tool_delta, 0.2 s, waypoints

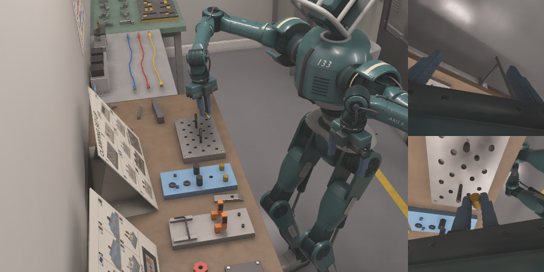R -28 970 1515, 10 99 -14, 80 0 60, 17. L 378 882 1089, 0 100 0, 48 0 -87, 110. Base. Camera 1108, -2 58 81, 100 3 0

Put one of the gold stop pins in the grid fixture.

R507507500498512474491 L500500500 B500500500
